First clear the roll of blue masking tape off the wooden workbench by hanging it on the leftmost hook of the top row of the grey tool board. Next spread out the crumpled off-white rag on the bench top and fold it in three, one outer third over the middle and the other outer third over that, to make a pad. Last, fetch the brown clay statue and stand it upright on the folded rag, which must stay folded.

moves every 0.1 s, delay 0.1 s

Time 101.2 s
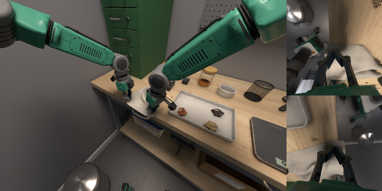C542 R511602335490599511421499438002e564490290 L478604357514599495535500594000e414503316 E508542

R498483494501500499512 L497483493501500500500
R496482492504499495500 L496481492506501498500
R496488490507498492500 L495487492510502497500
R498494493505498494500e490497497 L496493495507501498500
Re515511511
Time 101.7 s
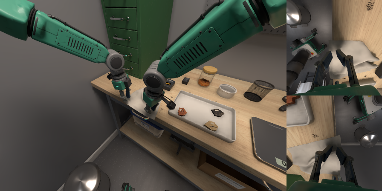C542 R509596332498598518423510437014e559484285 L476598354517598504537490592014e411496311 E508542

R503500501500500500500e528519518 L502499500500500500500
Re528522518
R501498498501500500506e526523516 L502498498501500500505
R499498496504499495500e504512508 L499498497506501498500
R497499495508497489511e476498497 L497499496513502496511
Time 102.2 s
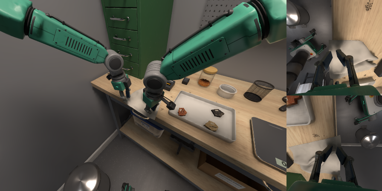C542 R509597331500598520424513437014e569492291 L476598354518598507537486592014e410495310 E508542

R495499494511496486500 L494499495517503494500
R496500492512496486500 L493500493517503493500
R499500494509497490500e479501497 L496499494512502495500
Re508515512 L500499496
Re525524520 Le499503503
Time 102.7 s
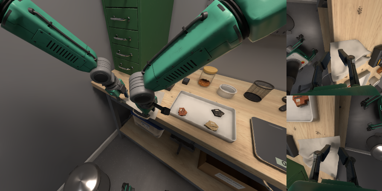C542 R508597329517592535432537437025e556488288 L474599352527592528538463585025e416483304 E508542

Re527528520
Re525531519
R499499497501500499505e518528515 L500498499502500500505
R499499497503499497500e502516508 L499499500506500499500e517492496
R499500496505498495500e488504501 L497501496507501498500e522489494
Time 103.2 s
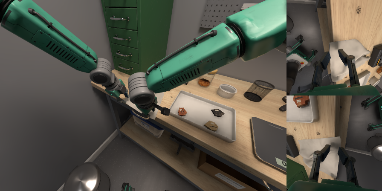C542 R508597329518591536433539437025e567502297 L474599353527591532538460583025e418481302 E508542

R498499495506498493500e481498498 L495502490506502498500e500498499
R497500494506498492511 L496501491507502497510e471513507
R497500494508497490500 L496502494512503495500e442533514
R497501493511496487505 L495501496516503494506
R497501492512496486500e466506496 L493500495518503493500
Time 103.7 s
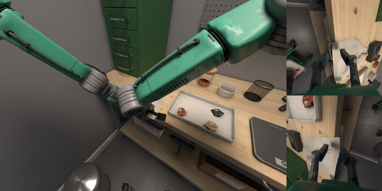C542 R506599326531581550444558440041e553500294 L471601350535582546538443573041e400491305 E508542

R496500491511497486500e474515500 L493498495517503493500
R499500494507498492500e493522508 L498498497511501496500
R501500497503499497500e509525513 L502498499505500498500
Re517526515
Re517529514
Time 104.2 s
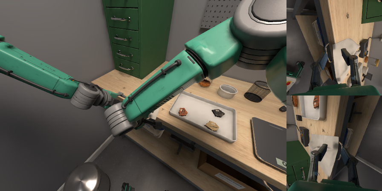C542 R506599324539571559454570445041e552510298 L471601349541571558535429562041e387505306 E508542

R501499498502499498505e509525509 L500499497502501500505
R499500495506498493500e489515502 L498501495508502497500e470537497
R496500493508497490507 L497501493512503495507e449573492
R495499493508498491500 L496499494511502495500e446588485
R497500495505499493500 L492499498508501497500e458576479
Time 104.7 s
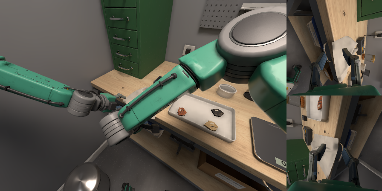C542 R504599322544561566464579451048e547517299 L470601348546561564533421551048e371528303 E508542

R501499498503499497500 L493498501505500499500e477543484
Le492516493
R504498499
hold
hold
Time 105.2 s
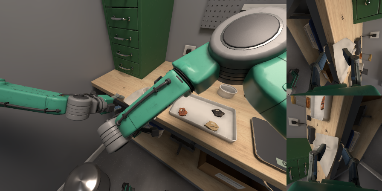C542 R505599322545558568467582453048e546517299 L468601348547558567532418548048e366539300 E508542

R504503500 L503502503e501508501
R508506503499500499500 L506506507e503515502
R512509507 L508508509e503517503
R513509509 L507507510e504514503
R511508508 L507506509e505511504
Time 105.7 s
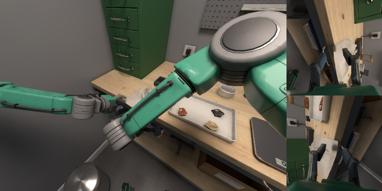C542 R509604325546558568468581452048e548519300 L471605352547558567532418548048e367545301 E508542

R508504507 L507505507e505508504
R505501504 L505502504
hold
hold
R500499498500501500460 L501498499500500500460
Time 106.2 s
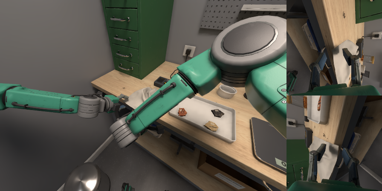C542 R511606327545558568468581452048e550520301 L472606354547558567532418548048e369547303 E508542

R501499499500501500460 L501498499500500500460
R501498499500500500460 L501498499500500500460
R501498499
hold
R501499499500500501470 L501499499500500500470
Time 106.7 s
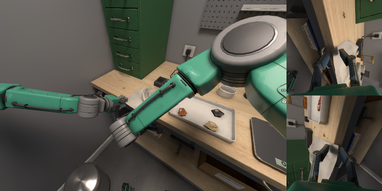C542 R511606327546558567468581452006e550520301 L473606354547558567532418548007e369547303 E508542

hold
hold
hold
hold
hold
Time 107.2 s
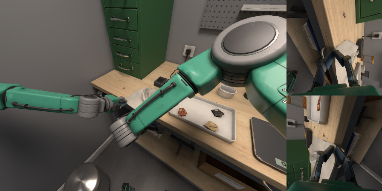C542 R511606327545559567467581452005e550520301 L473607354547558567532418548003e369547303 E508542

hold
hold
hold
hold
hold
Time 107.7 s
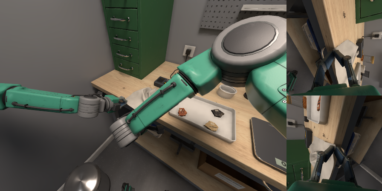C542 R511606327545559567467581452003e550520301 L473607354547558567532418548003e369547303 E508542

hold
hold
L501498499
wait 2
R499489499499501502500 L501489500498499501500
R497478500497502504500e512489499 L501479501495498502500
R497465502494503508500e523482499 L499465502491497504500
R499458503491503510500e531478499 L498456501487497505500
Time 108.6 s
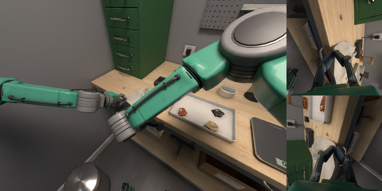C542 R510597328543564563461577449003e555514300 L472598355544563564533423554003e370539304 E508542

R498451503490504512500e532476497 L498448501485496505500
R496449501490504512500e529479495 L497448500485496505500
R494449499491504512500e525482494 L497448499485496505500
R494448499491504511500e521484494 L497447497486496506500
R495447497491504510500e517485493 L496446495487496506500
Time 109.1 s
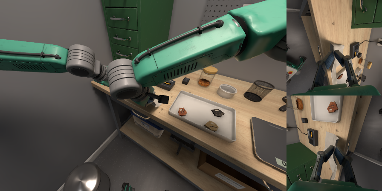C542 R507574329533581549444559441003e568504298 L470575355535580549534441573003e372520303 E508542

R497447496491504509500e514485493 L495446492488497506500
R498448493491504508500e511486492 L494448492489497505500
R498452492492503507500e508486492 L495452493490497505500
R499463493494502506500e504485491 L497464495492497504500
R500474495496502504500e501483490 L500474497495498503500
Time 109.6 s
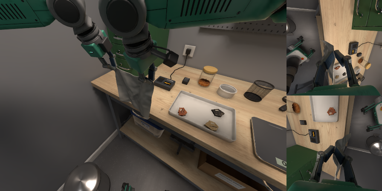C542 R505546326521592533433538437003e576494293 L467548352524592533534461585003e378504300 E508542

R500487497498501502500e499489494 L501486499
Re498497498 L500494499499500501500
hold
R501499499 L501499499
hold
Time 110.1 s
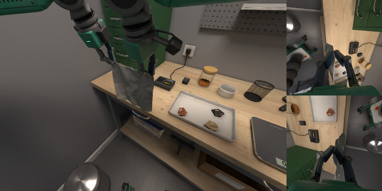C542 R505543325520593531431536437003e576491290 L467545352522593530534464587003e379502300 E508542

hold
R502498498
hold
hold
hold
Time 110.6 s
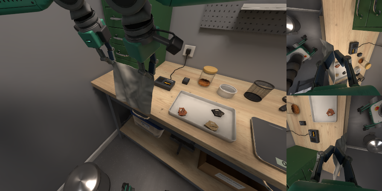C542 R505543325520593531431536437003e576490290 L467545352522593530534463587003e379502300 E508542

hold
hold
hold
hold
hold
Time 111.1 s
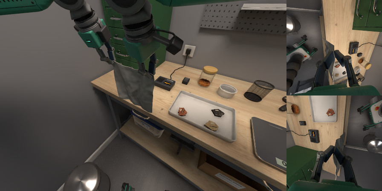C542 R505543325520593531431536437003e576490290 L467545352522593530534464587003e379502300 E508542

hold
hold
hold
R501508498499500501500 L501507499499499500500
R502520498498501502500 L501518500498499501500
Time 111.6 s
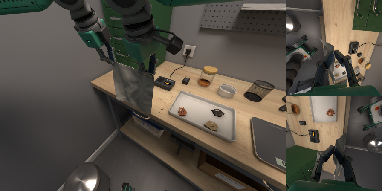C542 R505544325520593531431536437003e577491291 L467546352522593530534464587003e379502301 E508542

R502535498496502503500e504520512 L501533499496499502500e502513509
R502544498495502504500e505527515 L500543497495498503500e503517511
R501549498494502505500e506530515 L500549497494498504500e505519512
R502549500494502505500e506531514 L502549498494498504500e509518514
R505547503495502505500e507531513 L506548503495498503500e513519516
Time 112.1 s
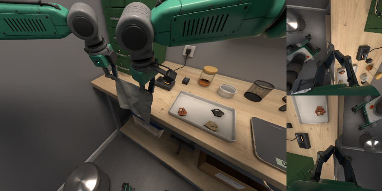C542 R505567325514597522427525436003e579503297 L467569351516596522533474591003e382510306 E508542

R508544508497501504500e508530511 L509546510496498502500e516520517
R514538516500501501500e507524508 L513540517500498500500e517520516
R519531523504500498500e506517505 L517531523504499497500
R522524528506500497500e506513503 L521522529506500496500
R523520530506500496500e505512503 L523517532507500496500
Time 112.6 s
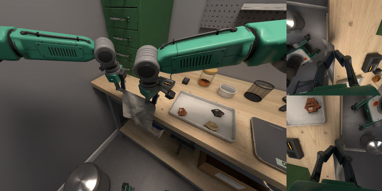C542 R511586333514597522426525437003e583513300 L472588359516596521531475592003e389518312 E508542

R523517529506500496500e505511502 L523515532507500496500
R522514528506500497500e504510502 L523514531506500496500
R520512526505500497500e503509502 L521513528505500496500
R520509526504500497500e502508502 L520510527505500496500
R520508526504500498500e502509502 L520508527506500497500
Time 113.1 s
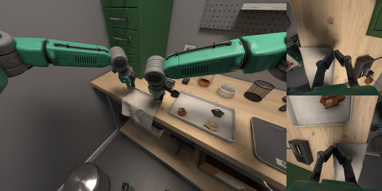C542 R523596350520593531428535440003e585519301 L485598377522593530529464589003e402526319 E508541

R520507527505500498500e503509502 L521506527506500497500
R520508527505500497500e501510502 L520506527505500497500
R519509526505500497500e499511502 L518506527505500497500
R517508522504500498500e500510502 L515505522504500497500
R514504516503500499500e501507501 L512502516504500498500
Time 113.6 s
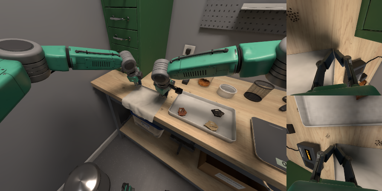C542 R533601364524590537429543443003e587523302 L494603391526589536527457586003e413533323 E508542

R508500508e500505501 L508498508
hold
hold
R501499499
R501499499
